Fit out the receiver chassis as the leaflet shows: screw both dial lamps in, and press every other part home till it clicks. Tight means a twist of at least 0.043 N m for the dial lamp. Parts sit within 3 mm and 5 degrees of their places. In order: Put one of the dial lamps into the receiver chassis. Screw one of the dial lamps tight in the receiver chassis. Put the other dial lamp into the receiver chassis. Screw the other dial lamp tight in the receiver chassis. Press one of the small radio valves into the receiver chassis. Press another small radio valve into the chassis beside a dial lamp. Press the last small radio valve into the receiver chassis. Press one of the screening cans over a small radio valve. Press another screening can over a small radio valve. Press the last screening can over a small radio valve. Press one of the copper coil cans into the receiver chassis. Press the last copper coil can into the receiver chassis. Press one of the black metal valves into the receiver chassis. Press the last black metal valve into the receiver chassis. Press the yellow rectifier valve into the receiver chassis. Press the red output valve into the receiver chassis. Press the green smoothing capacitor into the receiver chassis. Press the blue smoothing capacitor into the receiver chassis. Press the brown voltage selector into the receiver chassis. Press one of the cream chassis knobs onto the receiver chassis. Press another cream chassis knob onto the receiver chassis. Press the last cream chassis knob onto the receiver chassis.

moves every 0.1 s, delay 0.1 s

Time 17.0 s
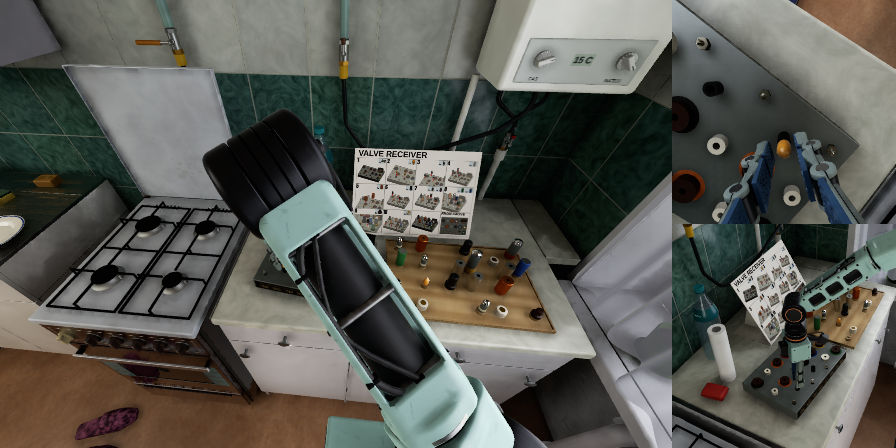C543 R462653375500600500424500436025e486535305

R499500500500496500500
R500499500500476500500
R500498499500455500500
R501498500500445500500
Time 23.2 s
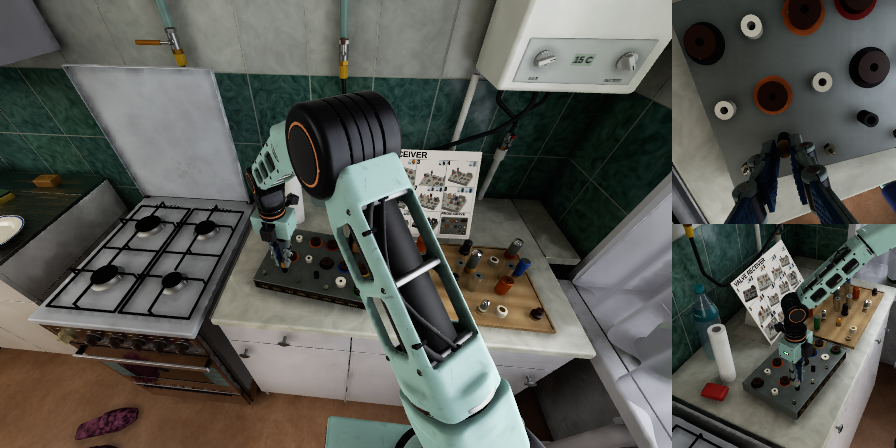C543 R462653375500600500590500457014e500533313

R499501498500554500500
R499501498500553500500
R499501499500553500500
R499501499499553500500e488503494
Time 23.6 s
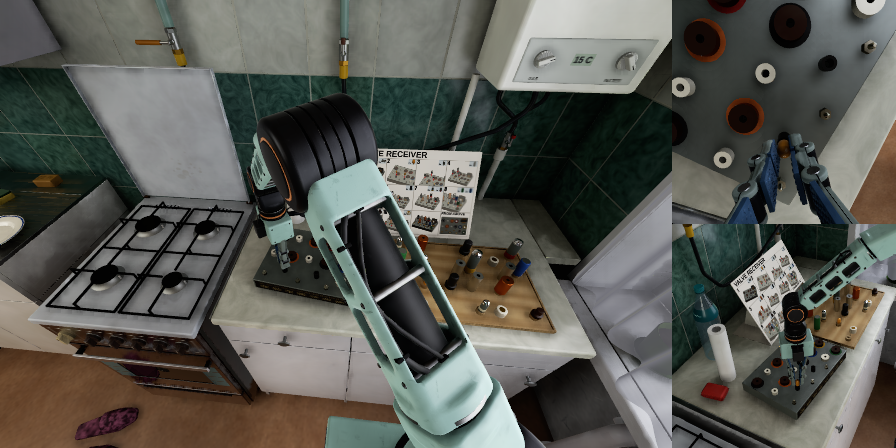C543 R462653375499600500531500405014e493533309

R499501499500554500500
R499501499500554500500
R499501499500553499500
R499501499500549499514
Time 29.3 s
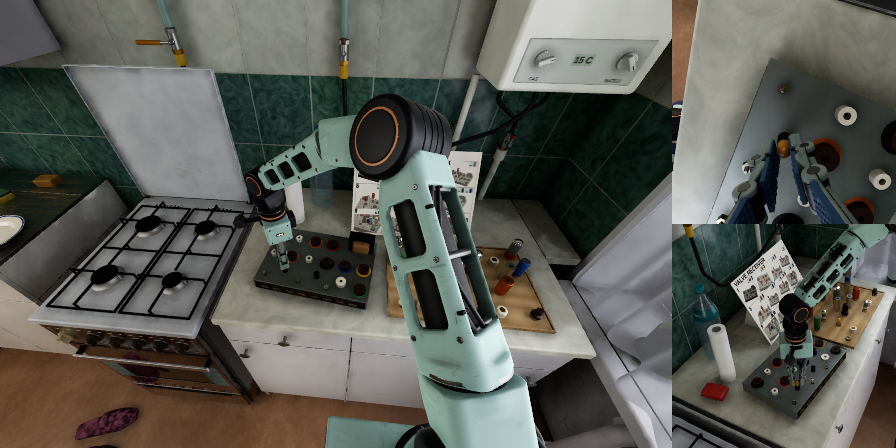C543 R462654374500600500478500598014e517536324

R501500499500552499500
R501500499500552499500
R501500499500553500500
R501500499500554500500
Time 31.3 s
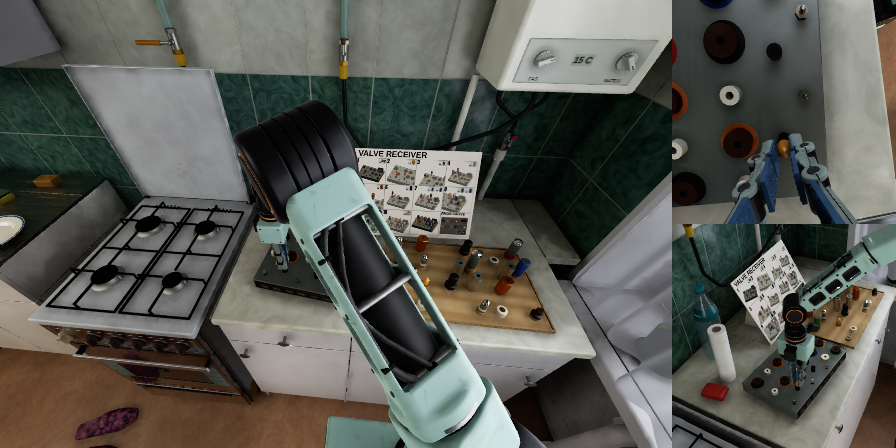C543 R462654375500600500488500401014e491534308

R499500499500525500500
R499500499500519500500
R500500500500497500500
hold
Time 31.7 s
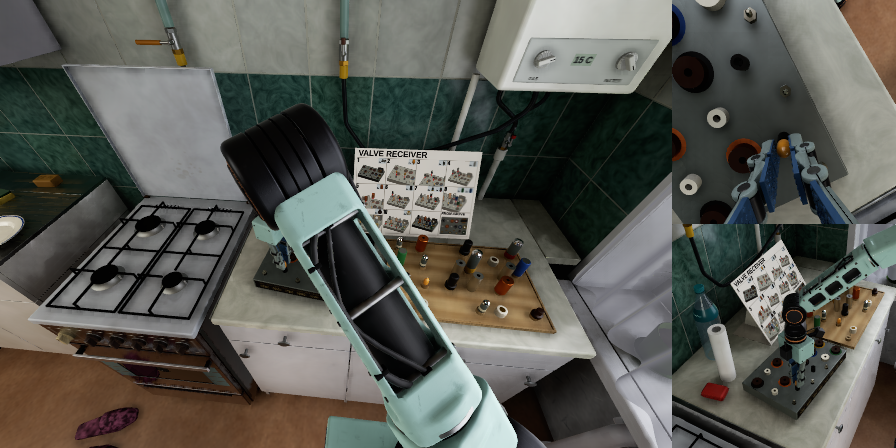C544 R462654374500600500455500411014e489534306

hold
hold
hold
R500500500500507500500
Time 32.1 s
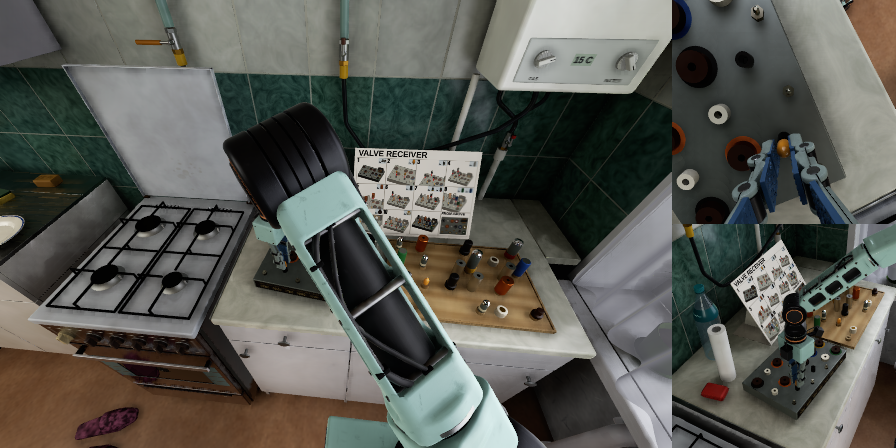C543 R462654375500600500462500408014e489534307

R500500500500515500500
R501500500500517500500
R501500500500516500500
R501500500500510500500
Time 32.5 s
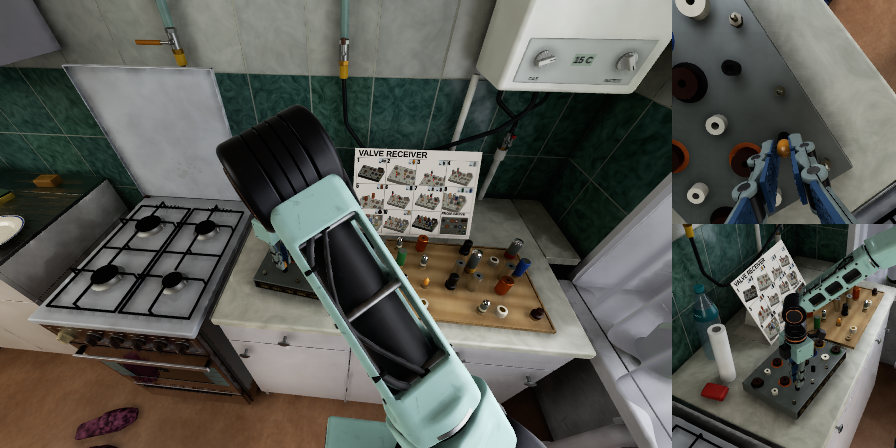C543 R462654375499600500442500419014e488535306

hold
hold
R500500500500500500515
R500500500500500500511
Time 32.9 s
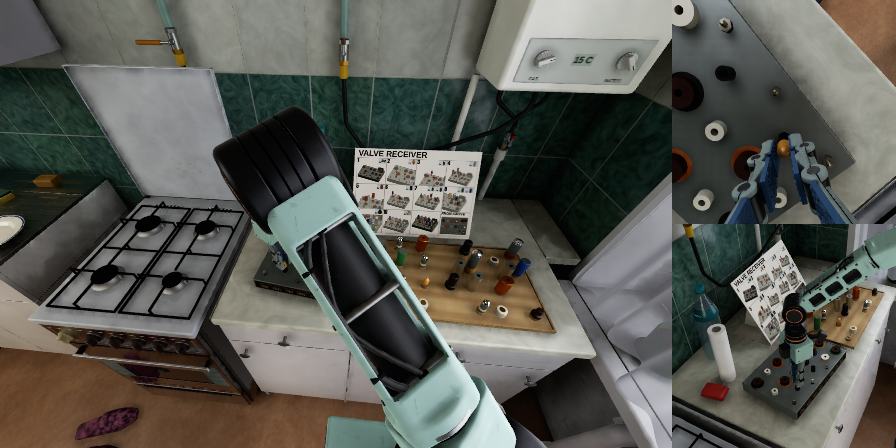C543 R462654375499600500440500420014e488535306

hold
hold
hold
hold
R500489500
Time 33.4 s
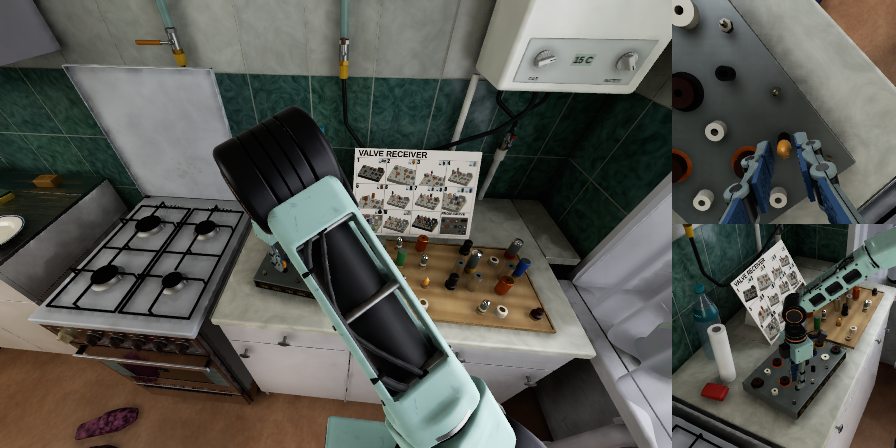C543 R462654375499600500440500420025e488535306

R501476500500499500500
R510468500500491500500
R523467499500480499506
R541475497500469499500
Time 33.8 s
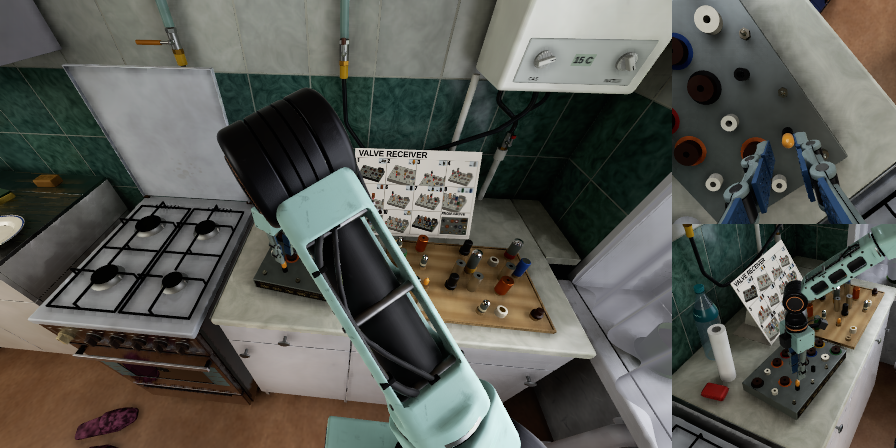C543 R466643375500600501448500415025e491530303

R553486495500462500500
R560496495499458500500
R561502495499457500500
R560506495500458500500
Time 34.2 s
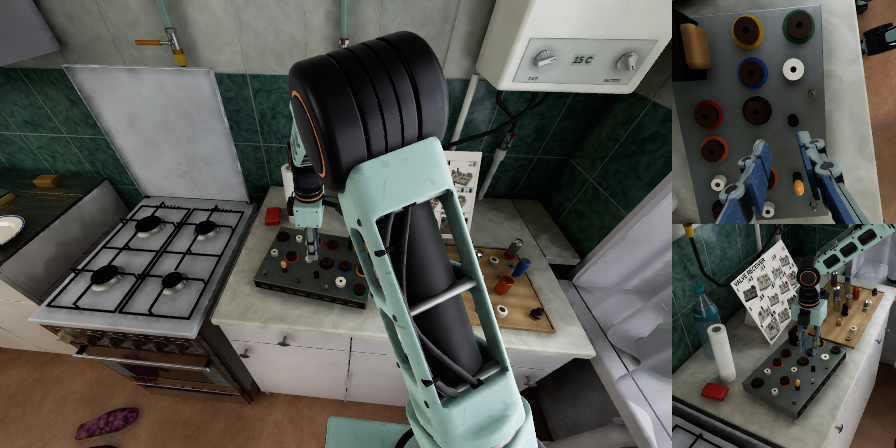C543 R489638372499600501503501400031e505520301

R561508495500458499500
R560510495500458499500
R559510496499458499500
R559510496500458499500
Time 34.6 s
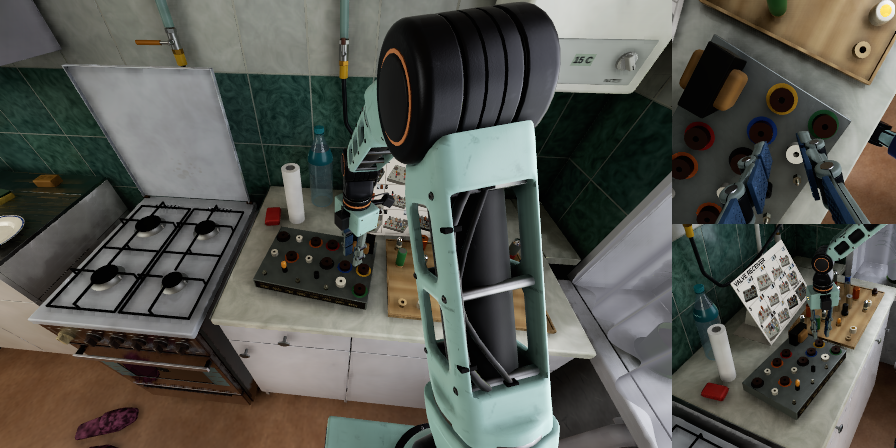C543 R515642370499600501562501422031e521516302

R559511496500457500500
R559511496500458500500
R560511497500458499500
R559512497500457499500
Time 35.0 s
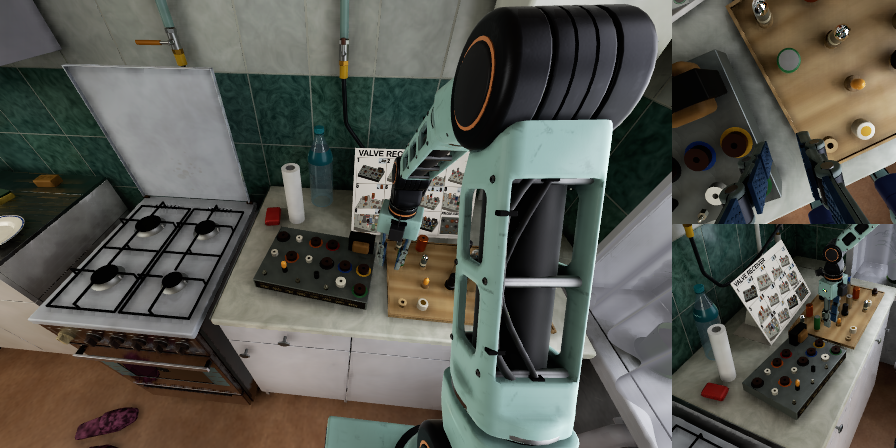C543 R544647368499600500598501482031e540516305

R556513496500457499500
R547512496500457500500
R534512497500459500500
R520512499500466499500
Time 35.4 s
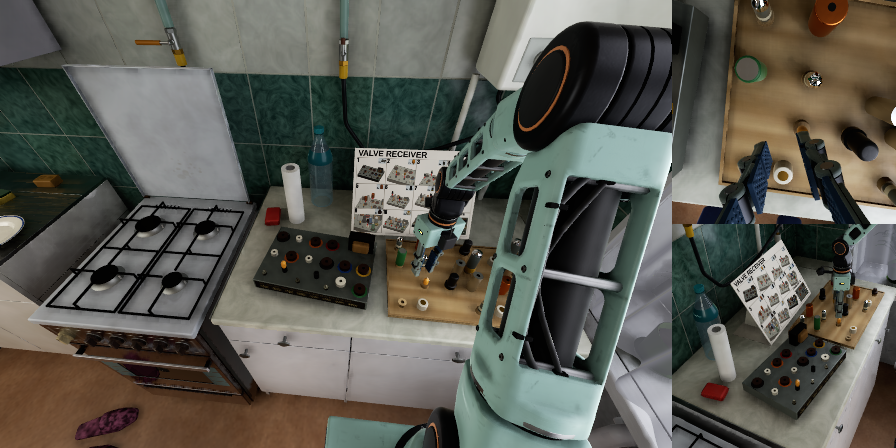C543 R565653367499600500590501544031e555519307

R509512500500475499500
R503507501500486499500
R501502500
hold
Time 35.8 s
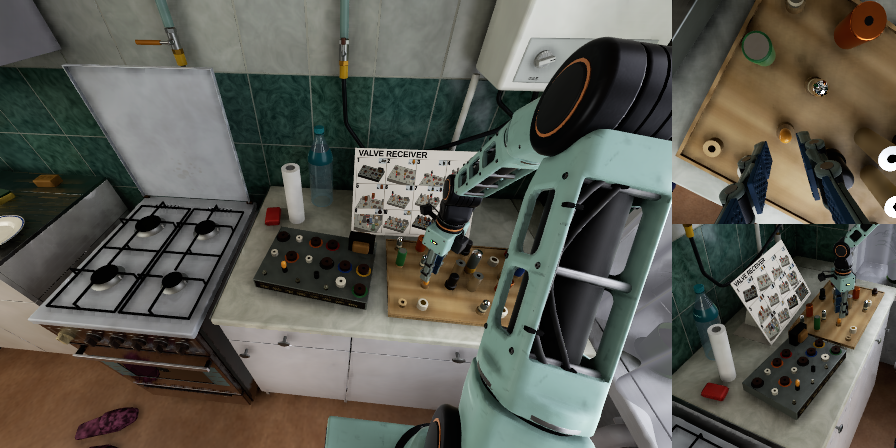C543 R568656367500600500576500565031e558521308

hold
R500507501
R501515502
R501518502
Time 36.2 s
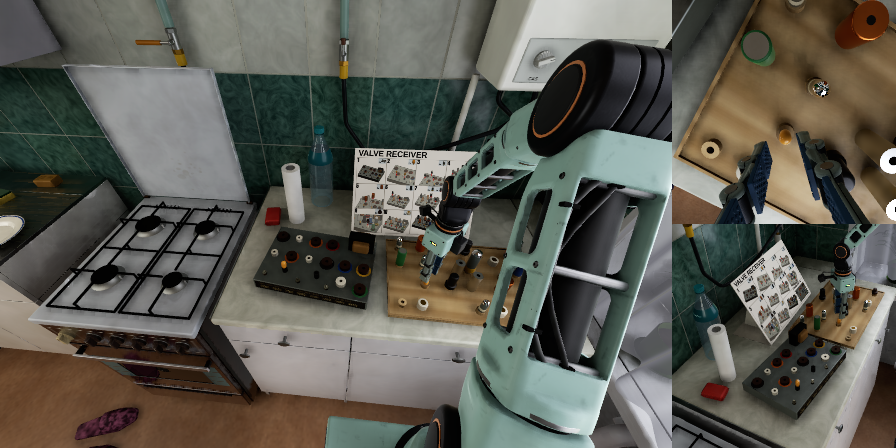C543 R568659367500600500576500564031e559523310

R500517501
R500513500
R500508500
R500504499
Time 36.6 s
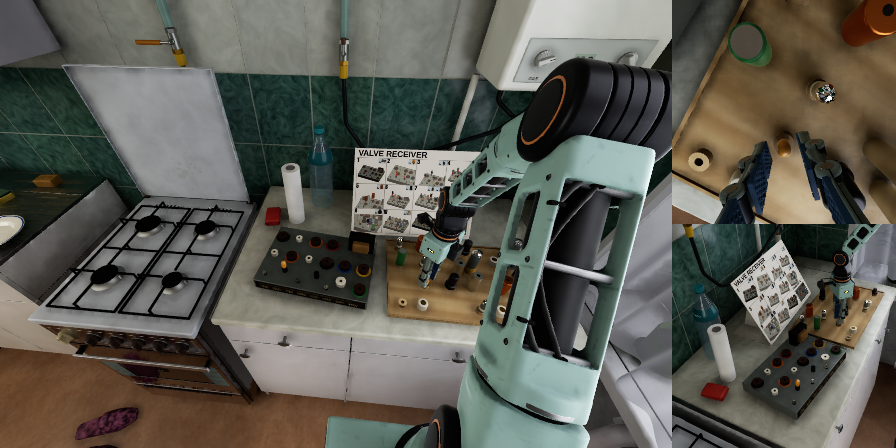C543 R568665367500600499577500564031e559526313

hold
hold
R500500500500500500477
hold
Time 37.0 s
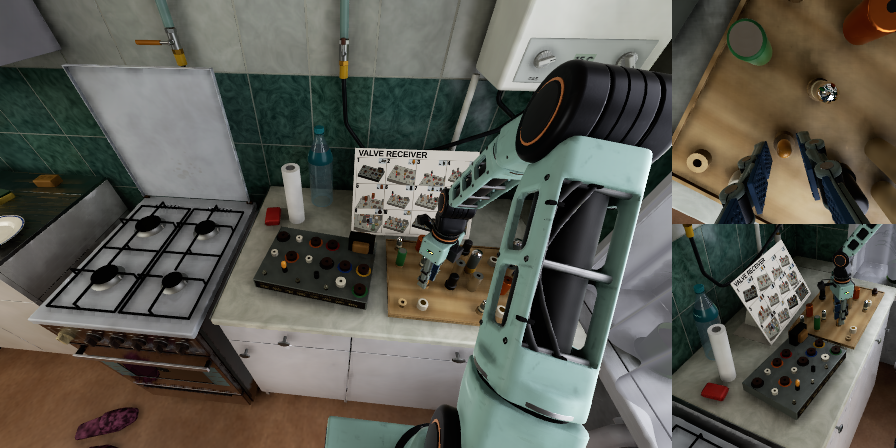C543 R568665367500600500577500564029e560526314

hold
hold
hold
hold
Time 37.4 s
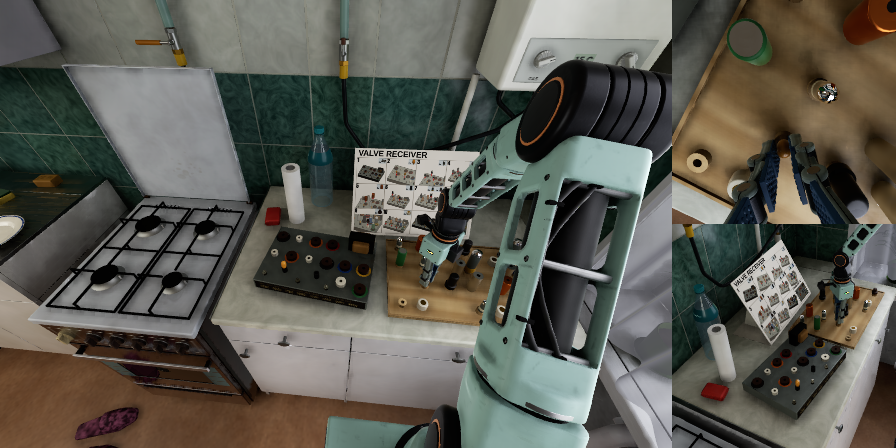C543 R568665367500600500577500564014e560526314

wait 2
R500490501
R498480501500498500500
R488474500500489500500
R477473500500479500500
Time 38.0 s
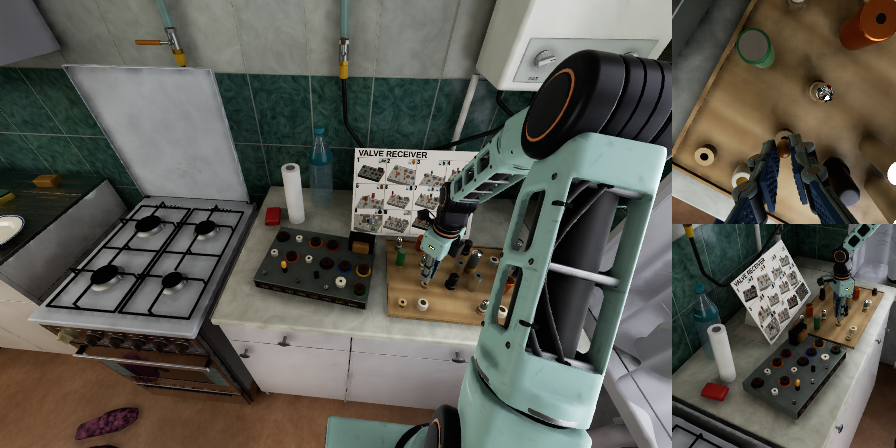C543 R565658367500600500572500570014e558522310

R467477501500467500500
R461485502499459500500
R459491502499456500500
R457493501500455501500
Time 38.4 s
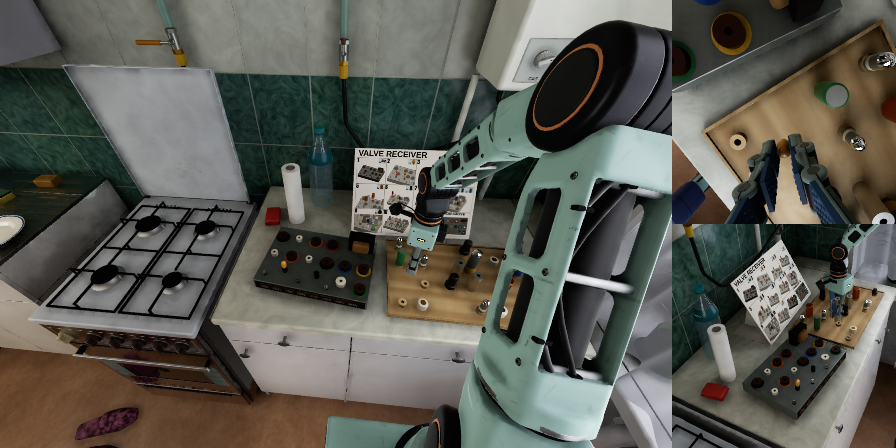C543 R552651368501600500530500595014e555519306

R456495501500456501500
R456496501500455501500
R456496501500455501500
R456495501500455501500
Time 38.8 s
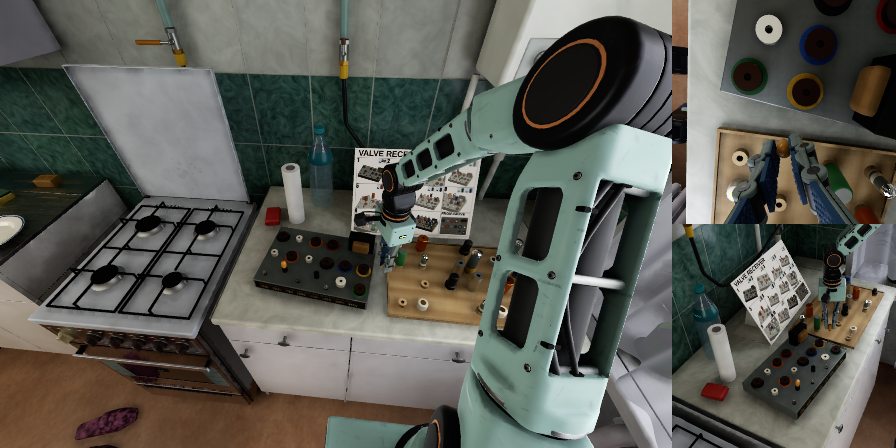C543 R533649368500600500463500593014e553519307

R457495500500456500500
R457497500500456500500
R457497500500455501500
R457497502500456501500
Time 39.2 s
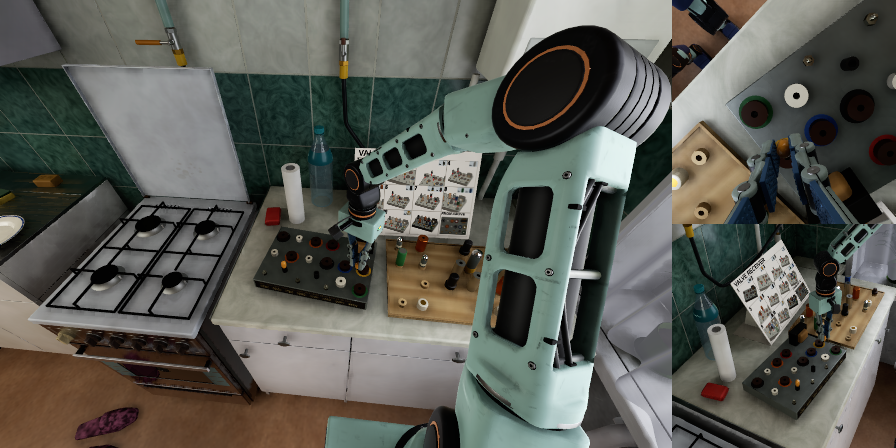C543 R514647369501600500413501549014e551521310

R456497502500455501500
R456499501500455500500
R461503501500456500500
R467506501500457501500
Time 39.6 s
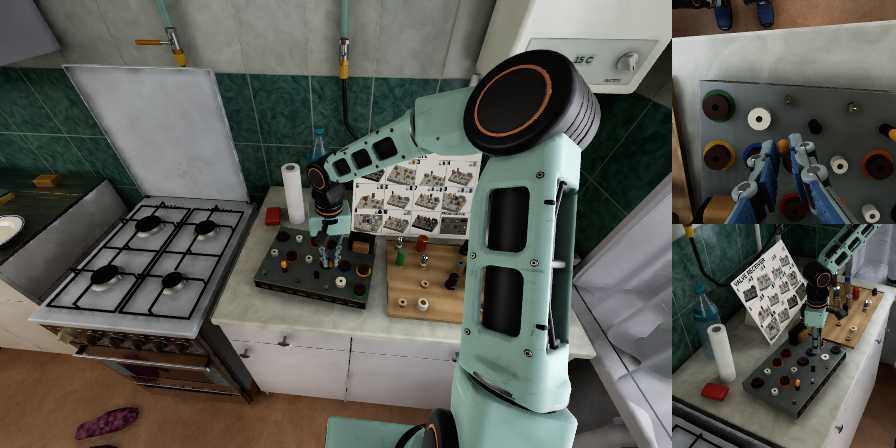C543 R493646369501600500403501474014e547529320

R478509501501464501500
R489510501501473501500
R495506500500485501500
hold
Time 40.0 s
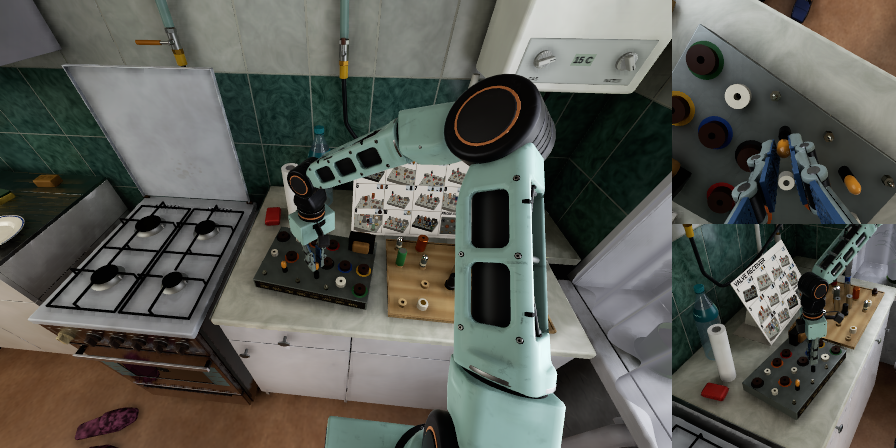C543 R486650370500600500422500437014e546534324

R500500500500500500500
hold
R501501499500499500500
R501502498500494500500
R501503498500490500500
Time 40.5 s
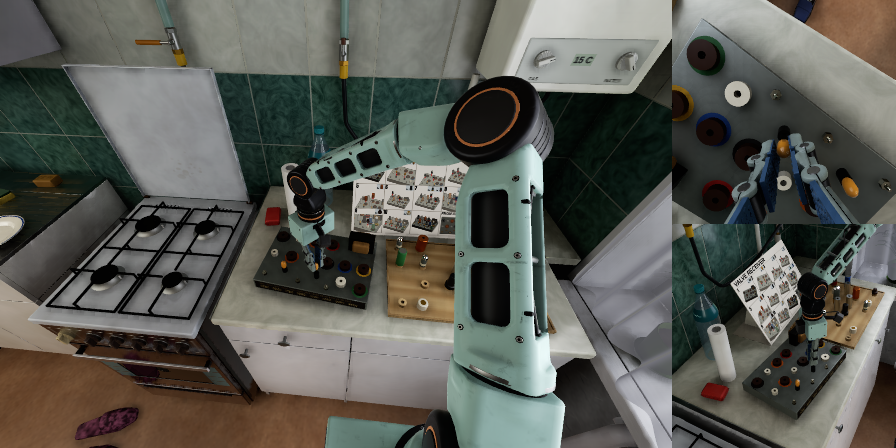C543 R486650370500600500423500436014e547534324

R500504499500492500500
R500505499
R500505500
R500505500
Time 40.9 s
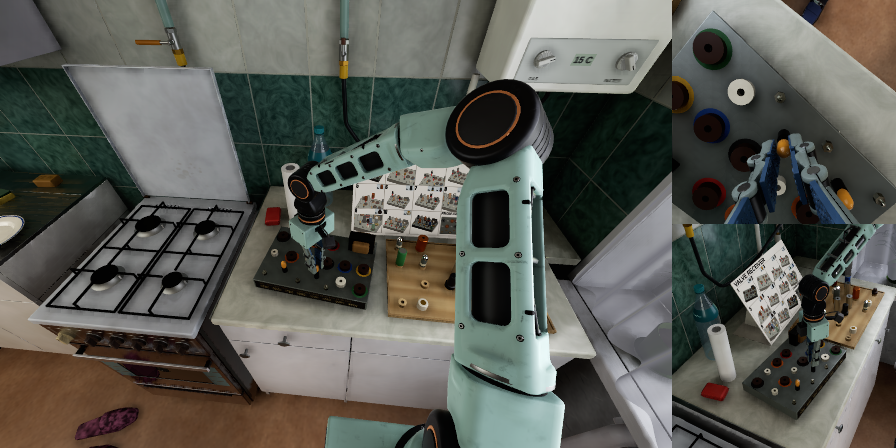C543 R486652369500600500430500429014e547535325

R501505500
R501506499
R501508499
R500500500
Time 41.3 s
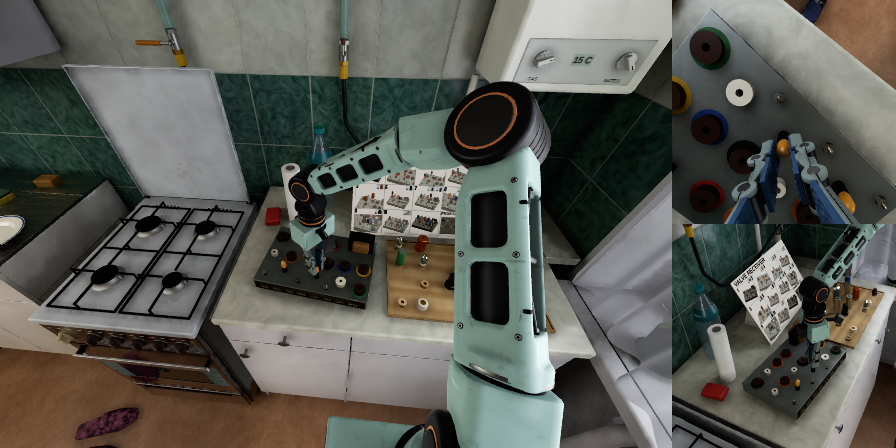C543 R486653369499600501430500429014e547536326

hold
hold
hold
hold
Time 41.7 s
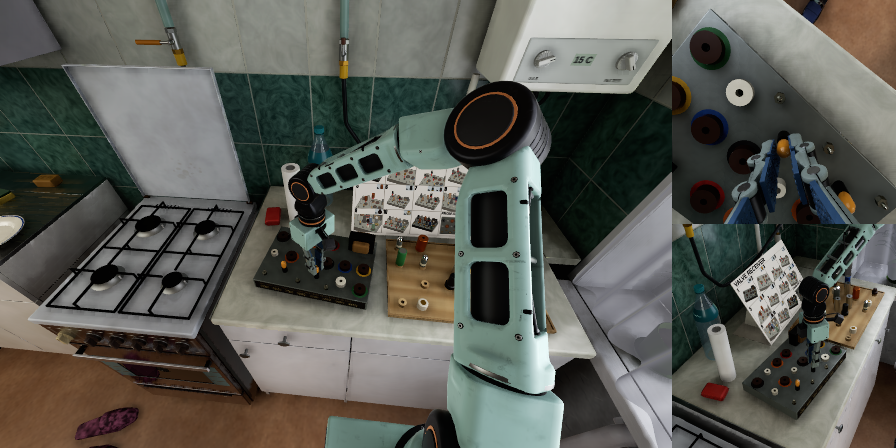C543 R486653369500600500430500429014e547536326

hold
R501501499500523499500
R501501499500545499500
R501501499500552499500
R501501499500553500500
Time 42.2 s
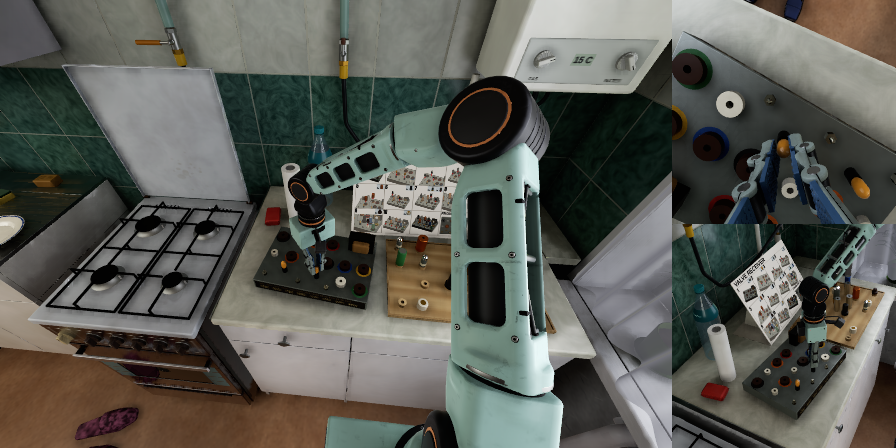C543 R487653369500600500410500456014e544534324

R501501499500554500500
R501501499499554499500
R501501499499554499500
R501501499499554499500
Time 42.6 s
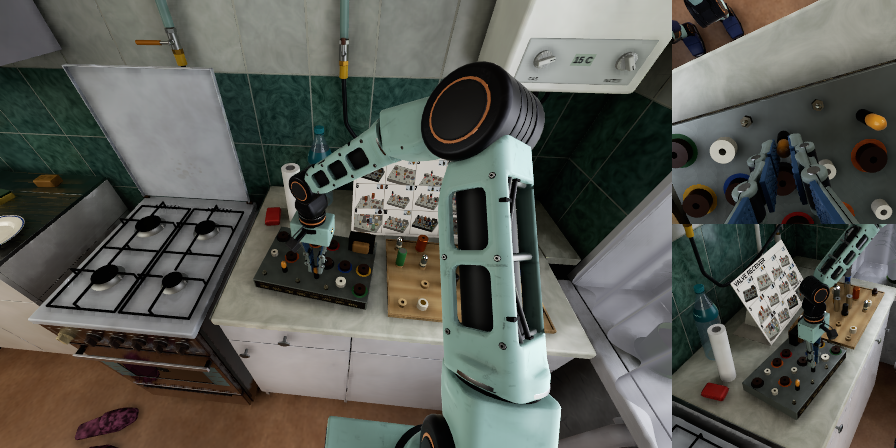C543 R487653369500600500410500543014e536528320

R501501499500554499500
R501501499500554499500
R501501499499553500500
R501501499499554500500
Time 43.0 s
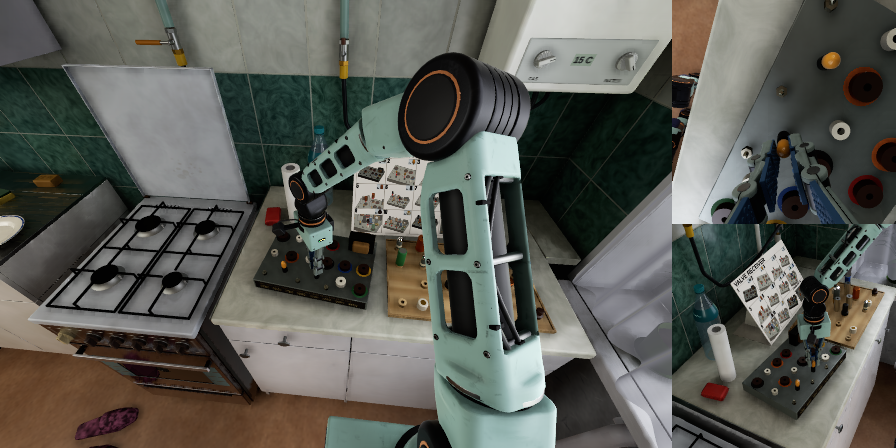C543 R487653369500600500470500595014e529526317

R501501499499554499500
R501501499499554499500
R501501499500553499500
R501501499500552499500
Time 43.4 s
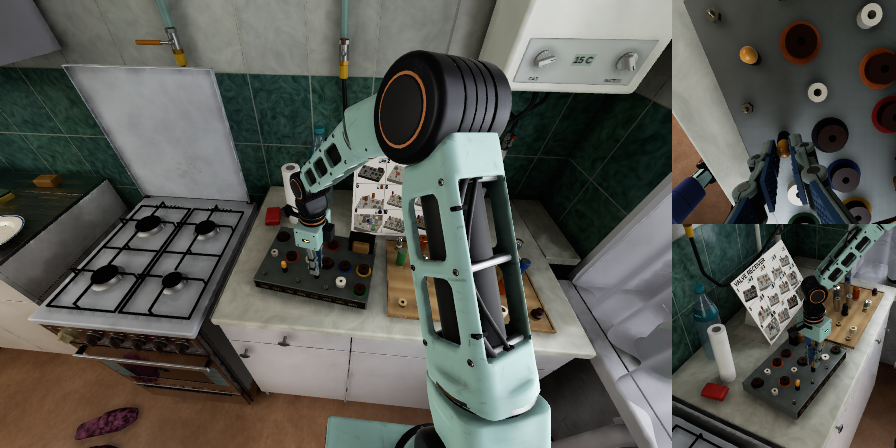C543 R487653369499600500540500592014e523524314

R501501499499553500500
R501501499499553500500
R501501499500554500500
R501501499500554499500
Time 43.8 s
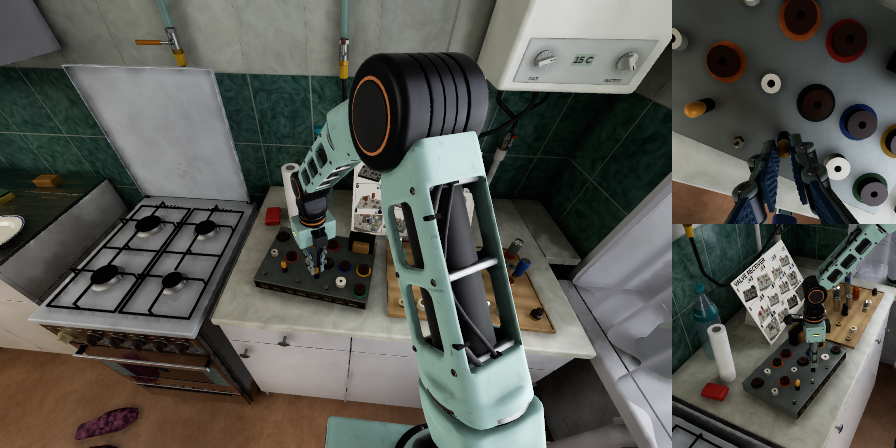C543 R486653369499600500594501535014e516523311

R501501499499553500500
R501501499499553500500
R501501499500554500500
R501501499500553499500
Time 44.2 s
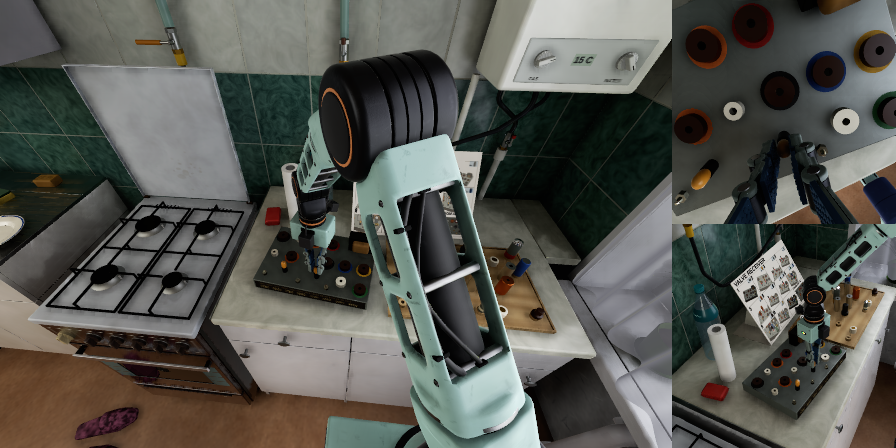C543 R486653369499600500585501447014e508523307

R501501499500553499500
R501501499500554500500
R501500499500554500500
R501500499500553499500
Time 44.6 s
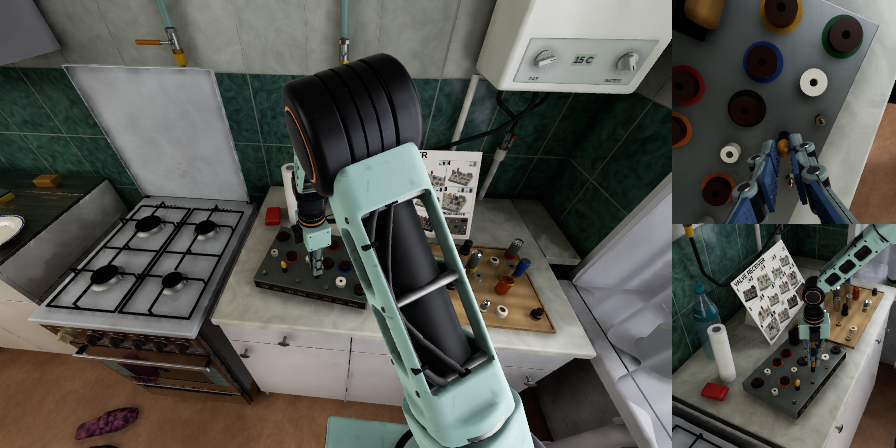C543 R486653369499600500530501404014e503524305

R501499499500553499500
R501499498500554500500
R501499498500553500500
R500498498499549499500
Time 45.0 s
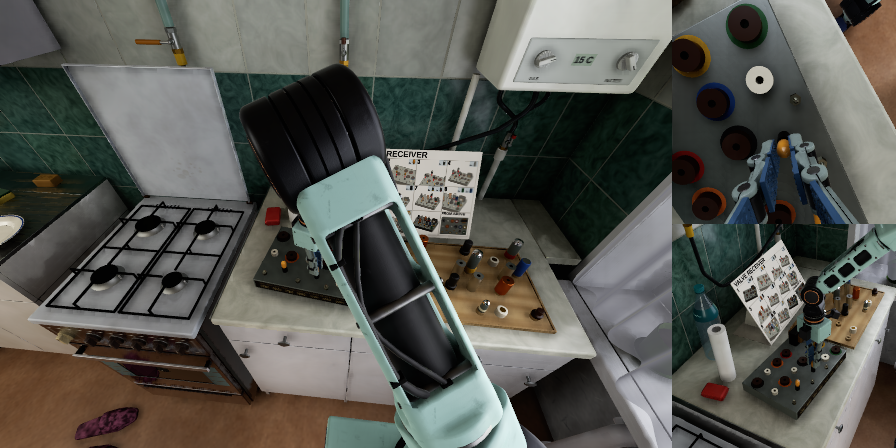C544 R487653369499600501451500413014e495526302

R500498498499531499500
hold
R501498498500501500500
hold
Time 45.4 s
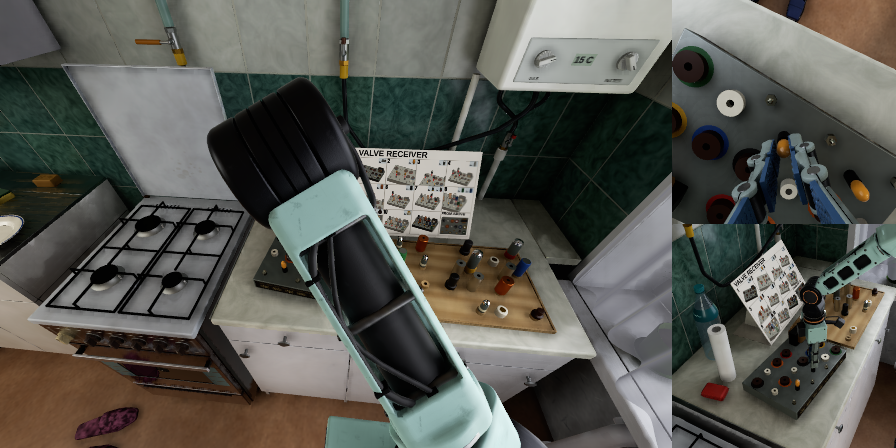C544 R486653369500600500416500445014e491528300

hold
R500499499500500500500
hold
hold
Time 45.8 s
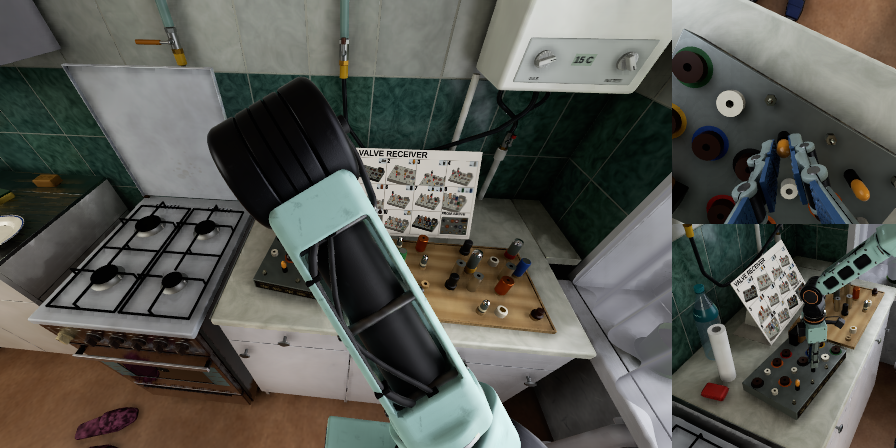C544 R487653369500600501416500446014e491528300

hold
R500500500500500500500
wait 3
R500500500500500500514
R500500500500500500511
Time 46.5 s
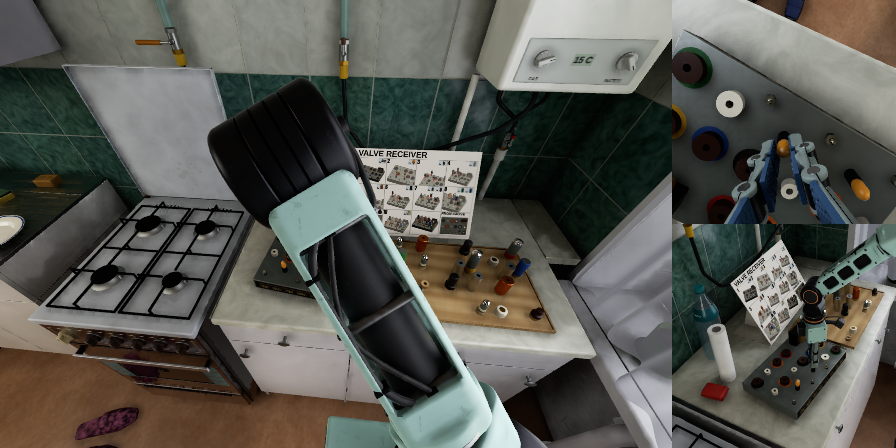C543 R486653369499600501416500446014e491528300

hold
hold
hold
hold
R500499499500475499500
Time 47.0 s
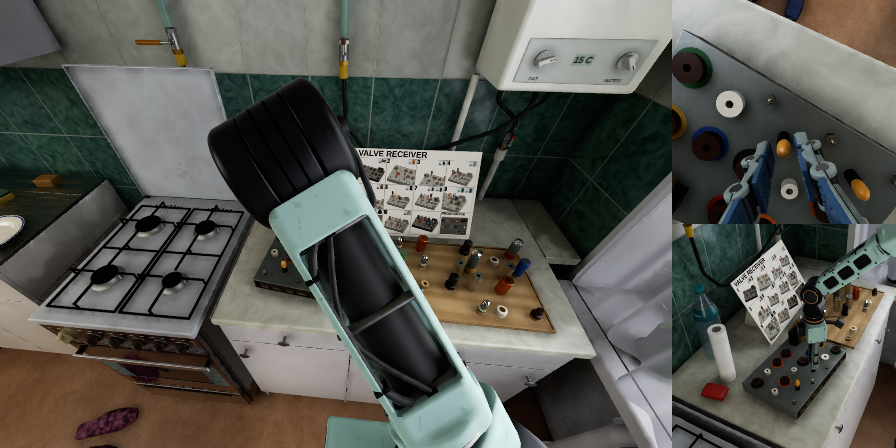C543 R486653369500600501416500446025e491528300

R501498499500450499500
R501499500500442500500
R500500500499443500500
R500500500500443500500
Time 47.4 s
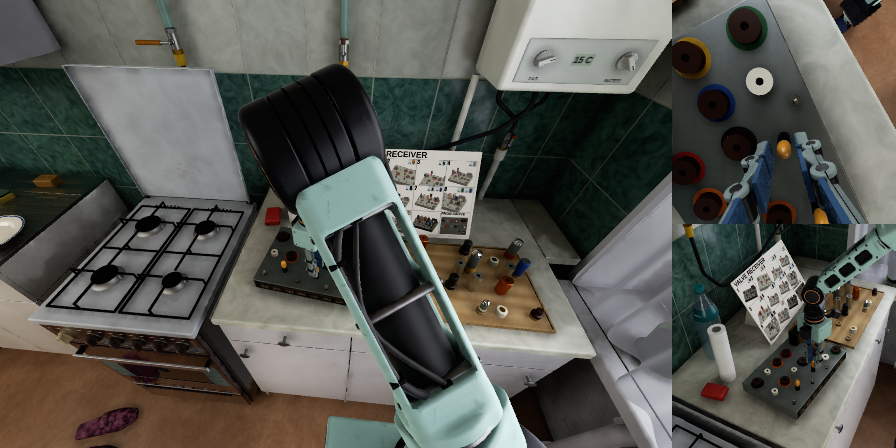C543 R487653369500600500470500405025e496526302

R500500500500444500500
R500500500500444500500
R499500500500443500500
R500500500499443500500
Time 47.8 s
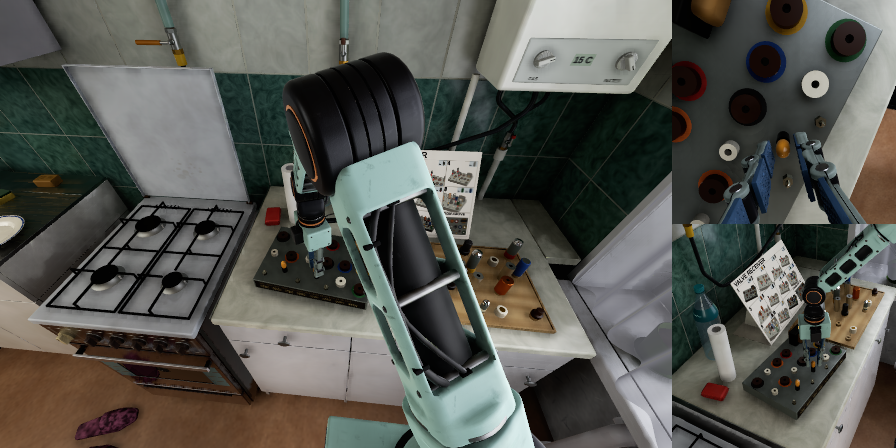C543 R486653369500600501553500415025e503524305

R501500500499444500500
R500500500500443500500
R500500500500443501500
R500500500500444500500
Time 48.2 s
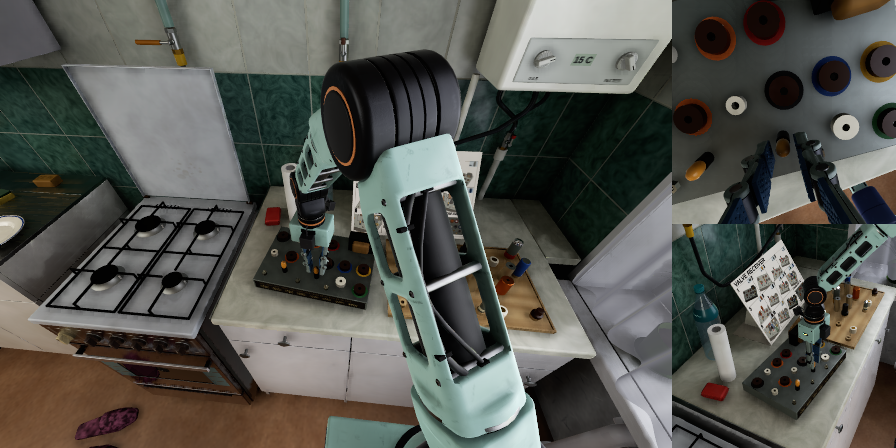C543 R486653368500600500599500486025e511523309

R500500500500443500500
R500500499499444500500
R501500500499444500500
R500501501500443500500
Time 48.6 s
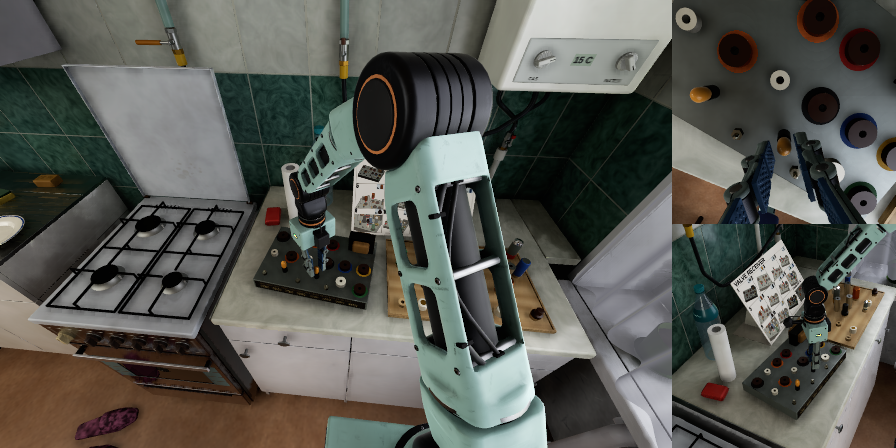C543 R487653368500600500576500566025e518523312

R500501500500443500500
R500500499500443500500
R500500500500443500500
R500500500500443500500
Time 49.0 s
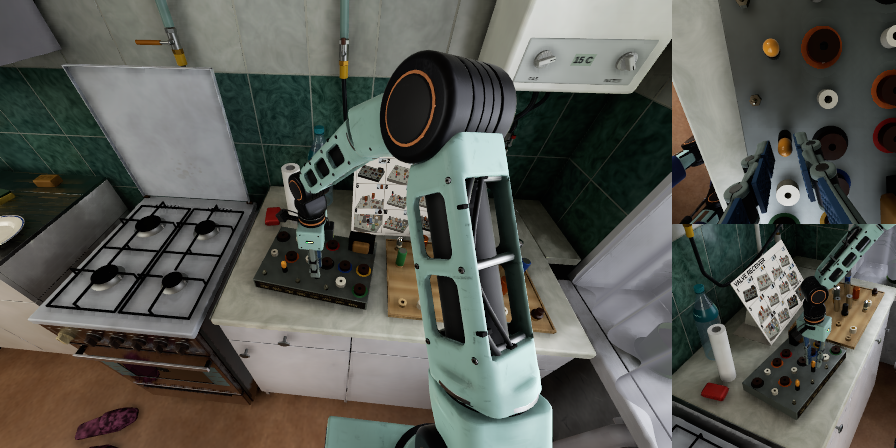C543 R487653368500600500499500600025e526525315

R500500500500443500500
R500501500499443500500
R500501500499444500500
R500501500500444500500
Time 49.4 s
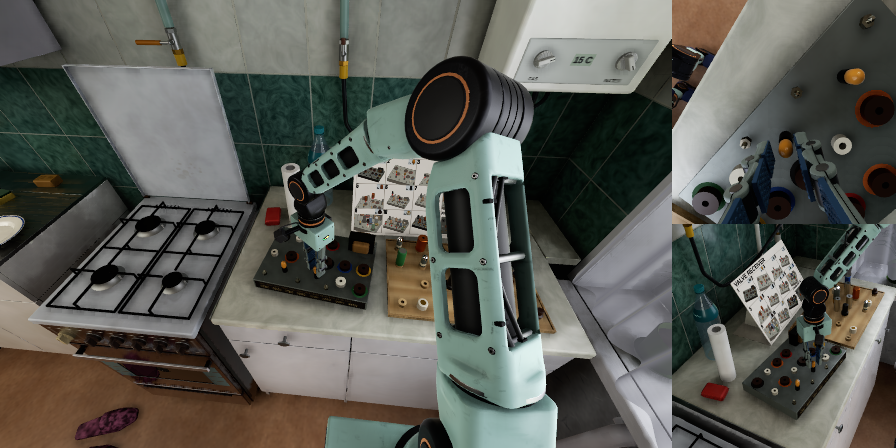C543 R487653369501600500417501555025e535529320

R500500500500443501500
R500500500500443501500
R500500501500443500500
R500501500500443500500
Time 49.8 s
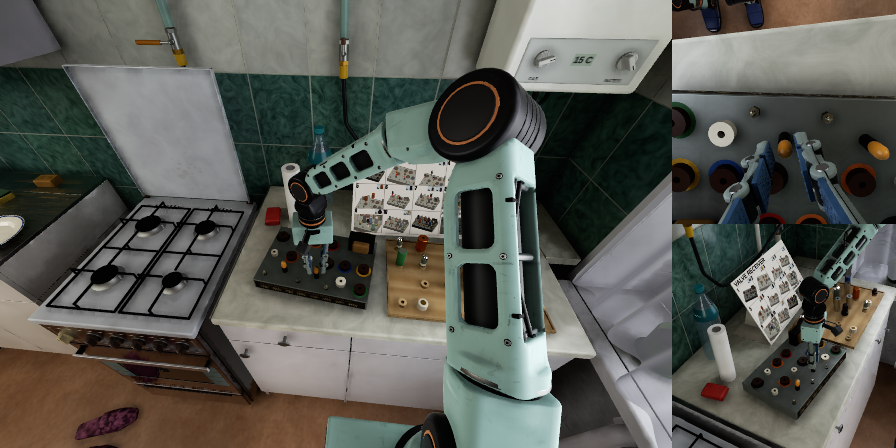C543 R487653369500600500401500483025e541532323

R500501500500447500483
R501500500500468500500
R500500500500488500500
hold
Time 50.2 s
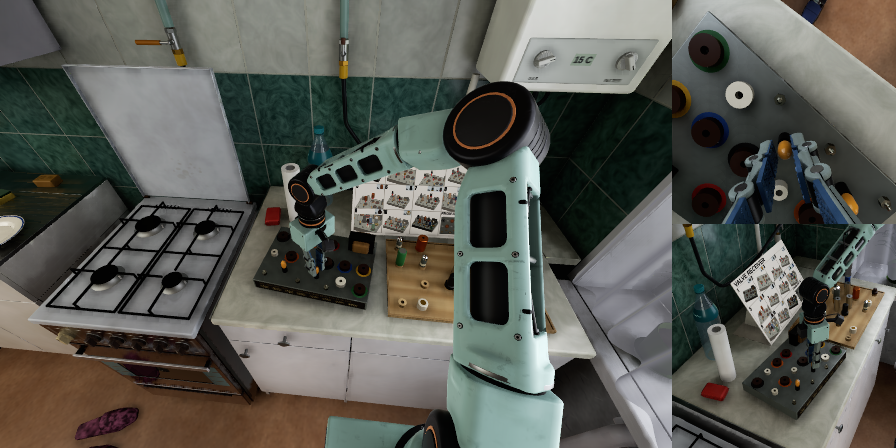C543 R487653369500600500430500429015e547536326

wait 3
R500500500
hold
hold
R500500500500523500500
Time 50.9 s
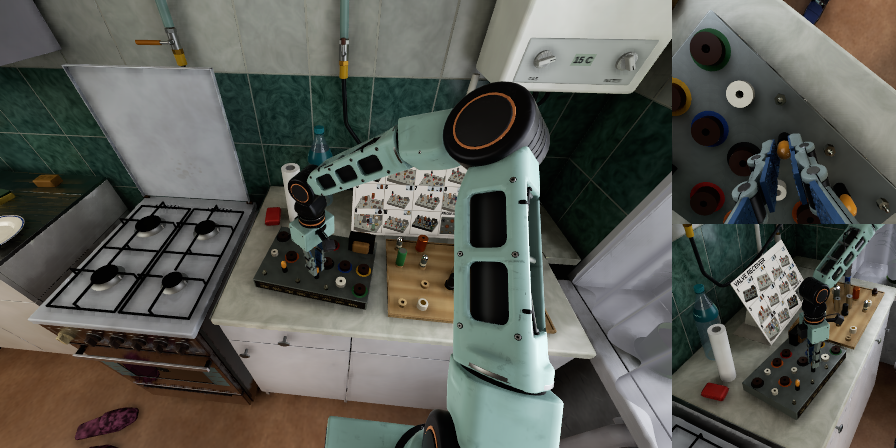C543 R487653369500600500430500429014e547536326

R500501500500545500500
R500501500500553500500
R500501500500553500500
R500500500500554500500
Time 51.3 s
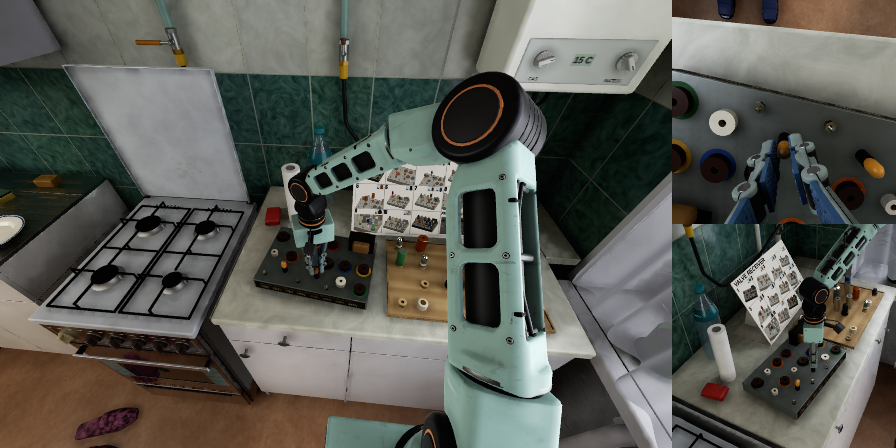C543 R487653369500600500400500494014e541532323

R500500500500554500500
R501500500500554499500
R501500500500552499500
R501500500500553500500
